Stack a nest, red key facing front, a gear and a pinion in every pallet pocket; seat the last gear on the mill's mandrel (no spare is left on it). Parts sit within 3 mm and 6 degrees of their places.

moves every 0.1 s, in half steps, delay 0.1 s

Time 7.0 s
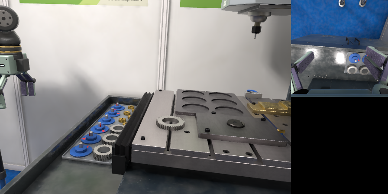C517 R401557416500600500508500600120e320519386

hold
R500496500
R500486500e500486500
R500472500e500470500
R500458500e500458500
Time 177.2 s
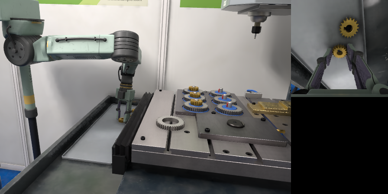C517 R475607517491598483589500454038e484514444

R515404473500486500500
R523400461500478500500
R529398452498472501500
R530400450498468501500
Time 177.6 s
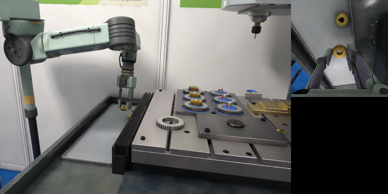C517 R479586511494598483594500465038e479499433

R532404449498466501500
R539408444498464501500
R543416440498466501500
R552424435498466501500
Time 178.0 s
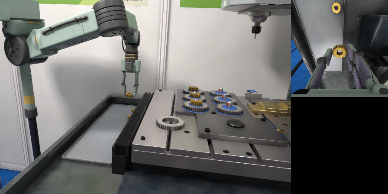C517 R487566500498598481599500489038e472489422

R561432429498466501500
R566446427498466501500
R574454424500464500500
R579462422500464500500
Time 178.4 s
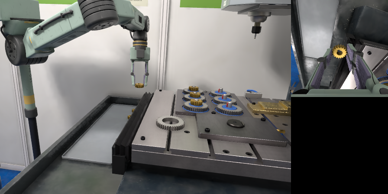C517 R500552485503598481599500515038e465487411

R579470422497466499500
R582478423497464499500
R582484423499464498500
R586488422499464498500
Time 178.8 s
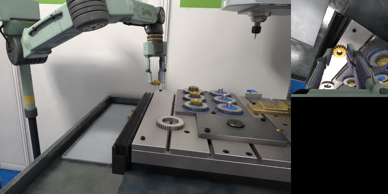C517 R515546471506598482593501536038e462489406

R586492424499466498500
R587496426499466498500
R588498423499464498500
R588500423499464498500
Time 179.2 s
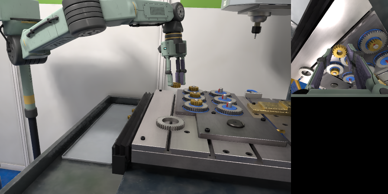C517 R535544453511598485579500561038e462493402

R589500425499464498500
R586500428499466498500
R588500427499466498500
R586502428499472496500
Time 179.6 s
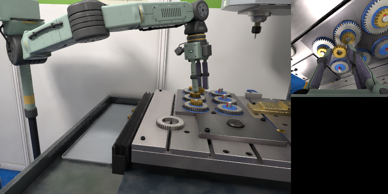C517 R552544438514598489563500577038e464496404

R582502434499478496500
R564500449499486496500
R546498465
R525498482497498499500
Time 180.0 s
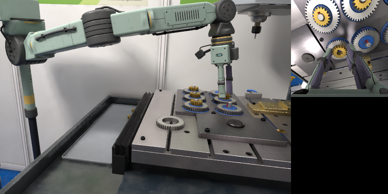C517 R568545425516598491550499587038e471500412

R509500496
hold
hold
hold
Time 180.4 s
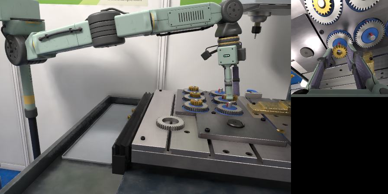C517 R571545422516598490549500587038e473500416

hold
hold
hold
R501500502
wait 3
R500508500
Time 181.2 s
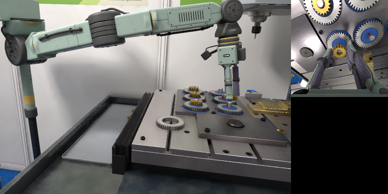C517 R571545422516598491549500587038e473500416

R498518501
R498524501
R500522500
R500522500
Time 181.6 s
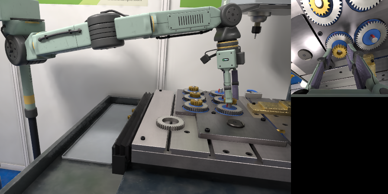C517 R571548422517598490549500587038e473502415

R500520500
hold
hold
hold
